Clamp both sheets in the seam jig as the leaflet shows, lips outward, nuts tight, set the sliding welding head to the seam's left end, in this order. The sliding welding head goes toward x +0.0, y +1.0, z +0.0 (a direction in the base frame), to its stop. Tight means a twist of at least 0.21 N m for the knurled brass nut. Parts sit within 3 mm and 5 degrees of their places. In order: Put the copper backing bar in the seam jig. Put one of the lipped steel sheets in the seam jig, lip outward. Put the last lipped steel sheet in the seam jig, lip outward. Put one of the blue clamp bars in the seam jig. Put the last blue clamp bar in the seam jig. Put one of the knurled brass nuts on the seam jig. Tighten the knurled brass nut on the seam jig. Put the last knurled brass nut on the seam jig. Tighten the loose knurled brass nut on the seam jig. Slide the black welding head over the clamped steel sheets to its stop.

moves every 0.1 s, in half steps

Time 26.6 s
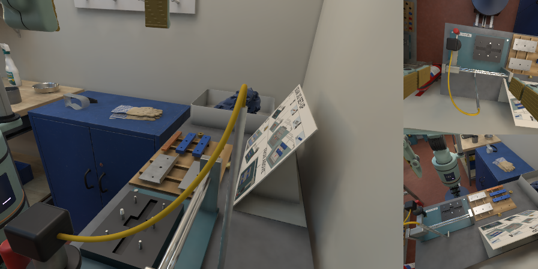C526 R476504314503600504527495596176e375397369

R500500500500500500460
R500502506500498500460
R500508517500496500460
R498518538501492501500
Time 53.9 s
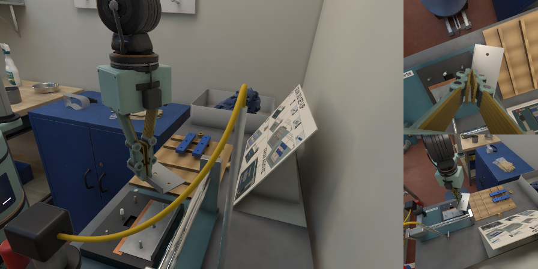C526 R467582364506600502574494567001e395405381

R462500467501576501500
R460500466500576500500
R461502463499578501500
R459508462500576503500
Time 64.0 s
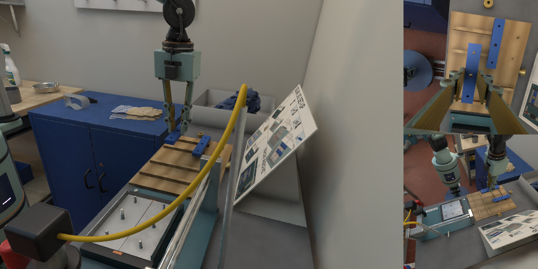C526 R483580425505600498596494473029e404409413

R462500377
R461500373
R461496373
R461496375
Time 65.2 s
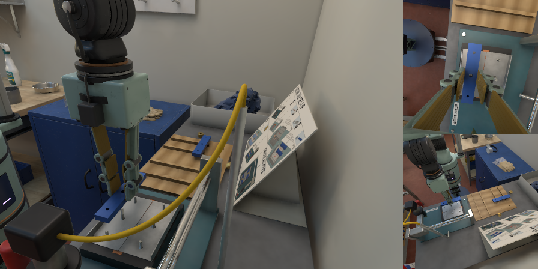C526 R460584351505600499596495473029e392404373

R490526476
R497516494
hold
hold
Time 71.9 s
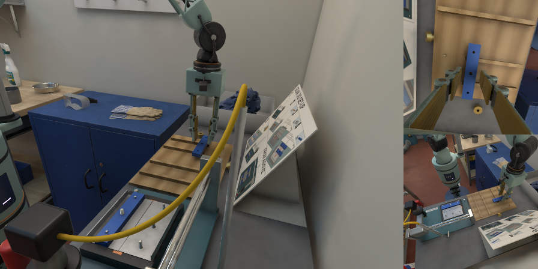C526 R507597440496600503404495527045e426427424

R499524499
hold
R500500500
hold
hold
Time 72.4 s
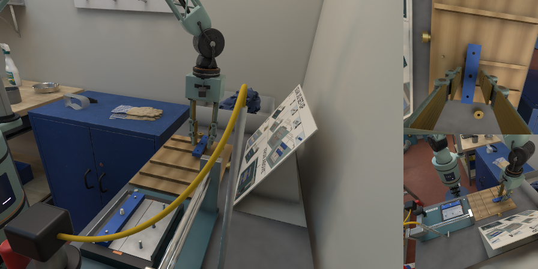C526 R507600440496600503404495528045e427428424

R500500500500500500460
R500500500500500500460
R500500500500500500460
R500500500500500500462
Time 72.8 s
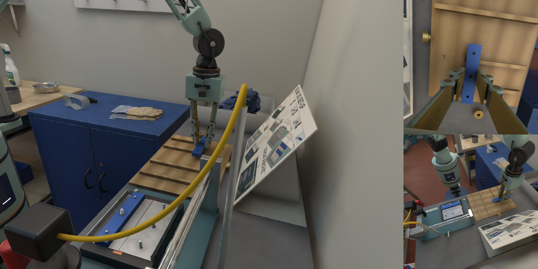C526 R507600440496600503404495527029e427428424

hold
hold
R500494500
R500482500
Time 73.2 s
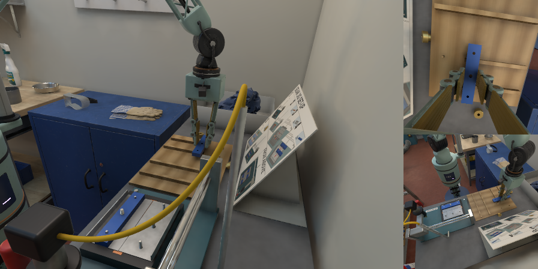C526 R507599440496600503404495528029e427428424

R499462499
R497440494
R493428484
R486428469
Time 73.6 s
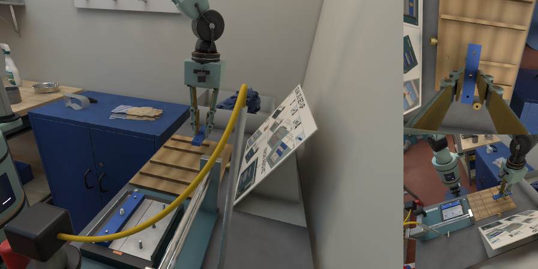C526 R505586438497600503404496527029e420422422

R483448463
R485472467
R490492479
hold
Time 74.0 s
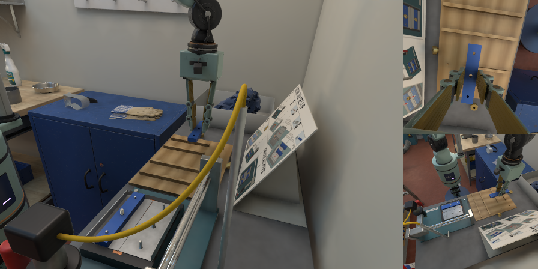C526 R503581432496600504404495527029e415417418

R501500499
hold
hold
R494498489
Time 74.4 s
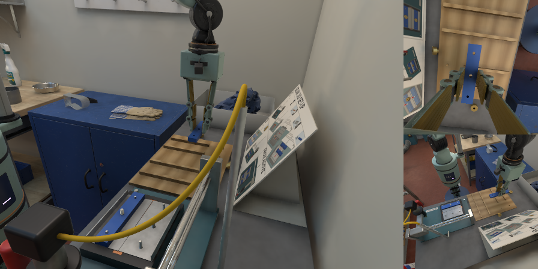C526 R503581432496600503404495528029e415417418

R489498472
R483498441
R478500412
R469500390
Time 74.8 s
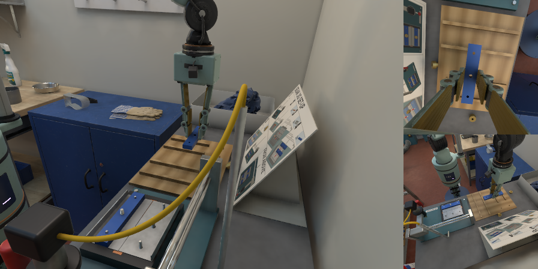C526 R499581417496600504404495527029e413415411

R466498381
R466498375499500501500
R468500374
R469500373
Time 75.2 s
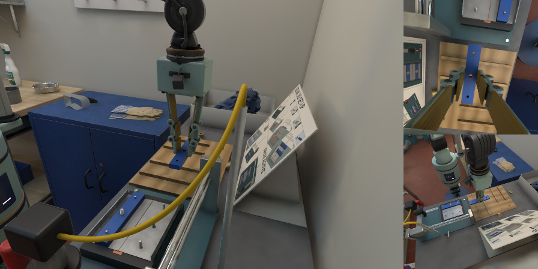C526 R491581390496600506404495527029e408411396

R471502377
R468500380
R466498378
R465502377
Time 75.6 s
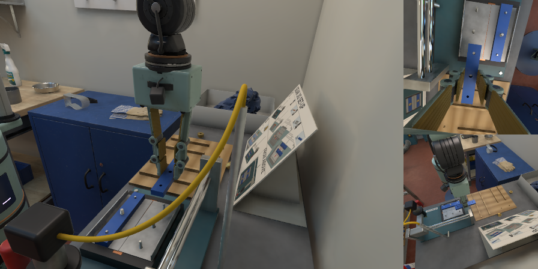C526 R485581363496600506404495527029e405410383

R468510377
R472520390
R479528411
R489530443
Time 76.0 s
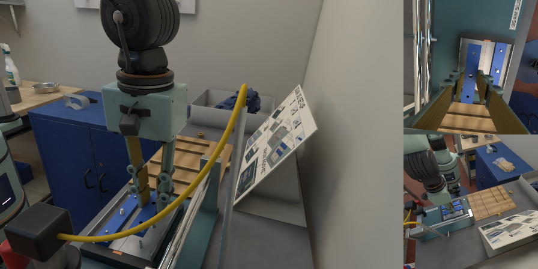C526 R479586342496600506404494527029e404412369

R497524475
R500512494
hold
hold
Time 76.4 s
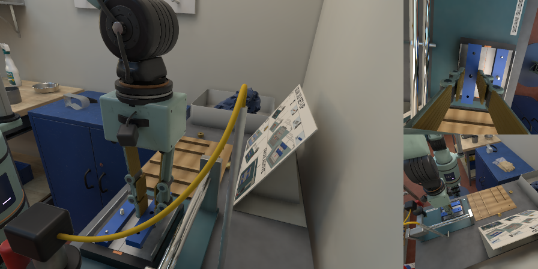C526 R479589340496600504404495527029e406414368

hold
R503500503
R504502504
R504506504
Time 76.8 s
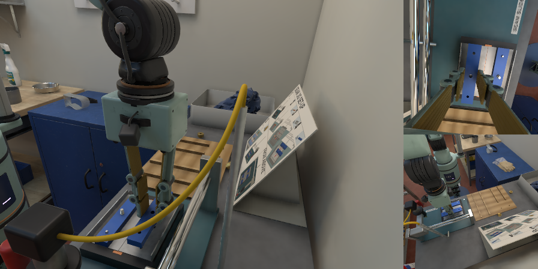C526 R479589340495600504404495527029e406414368

R501508501
hold
hold
R500500500
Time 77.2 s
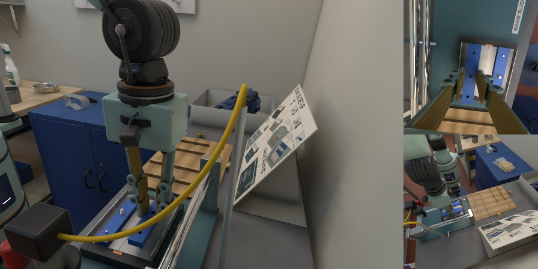C526 R479589341496600504404495527029e407414368

R500496500
R500496497
hold
R499504499
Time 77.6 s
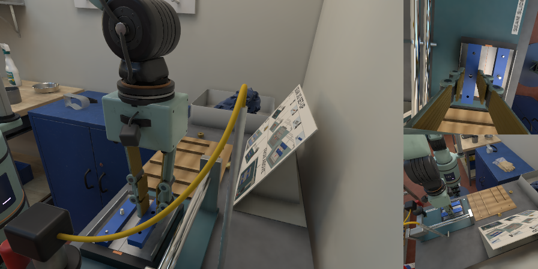C526 R479589340496600504404495527029e406414368

R499508501
hold
hold
hold
R500506500
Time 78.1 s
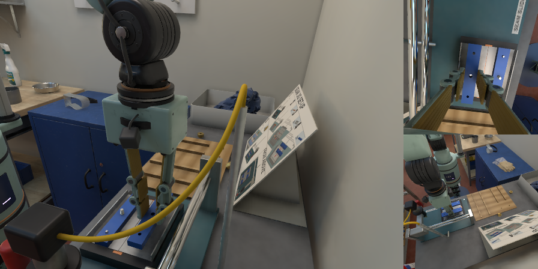C526 R479590340496600504404495527029e407414368

R500514500
R500520500
R501522501
R500520500
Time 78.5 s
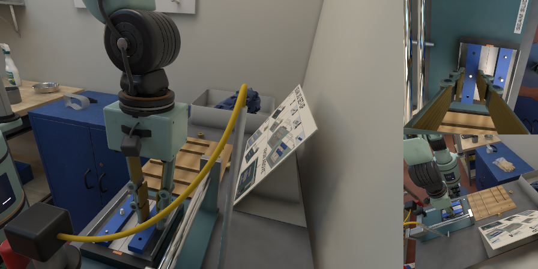C526 R479594340495600504404495527029e410416367

R500518500
hold
hold
R500506500500500500514
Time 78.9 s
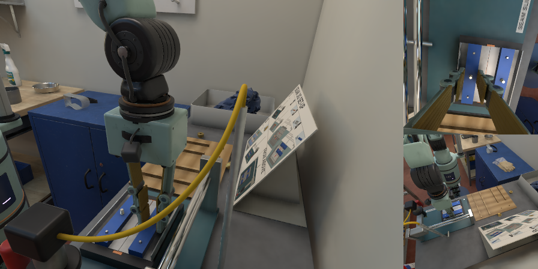C526 R479596340496600504404495527029e411417366

R500506500500498500505
hold
hold
R500498500
